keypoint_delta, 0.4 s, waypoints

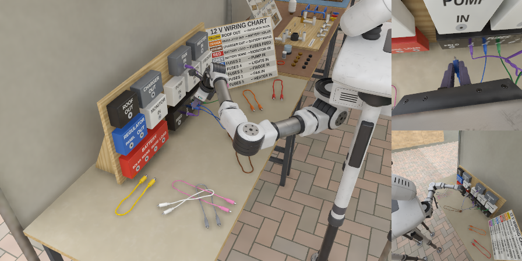R -41 865 1321, -41 86 31, 36 -16 92, 12. Base. Camera 1051, -3 61 79, 100 4 0

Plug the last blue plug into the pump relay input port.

R465489527511497524506500500
